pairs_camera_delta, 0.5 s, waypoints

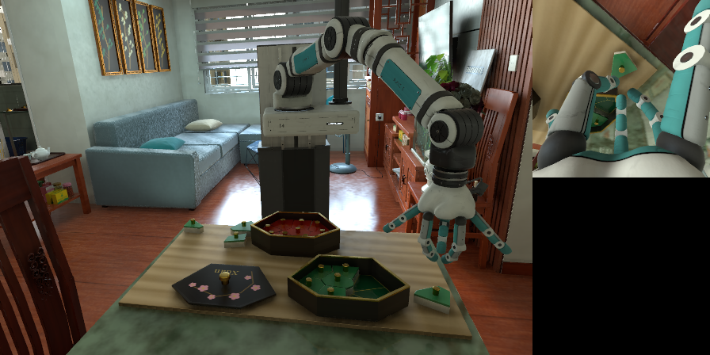R 355 151 720, 5 95 31, -48 29 -83, 21, tips 0 -18 146, 112 -36 130, 11 15 146, -11 15 147, -112 -36 130. Base. Camera 514, -5 -95 -31

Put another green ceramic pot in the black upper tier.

position x=+3 y=+78 z=+25 rotation rx=-0.2 ry=+0.8 rz=+0.2 grip=+1 thumb thumb_x=+0 thumb_y=-1 thumb_z=+0 index index_x=+2 index_y=-1 index_z=-2 middle middle_x=+0 middle_y=+0 middle_z=+0 ring ring_x=+0 ring_y=-1 ring_z=+0 little little_x=+0 little_y=+0 little_z=+0 | base forward=+0 left=+0 turn_left=+0.0
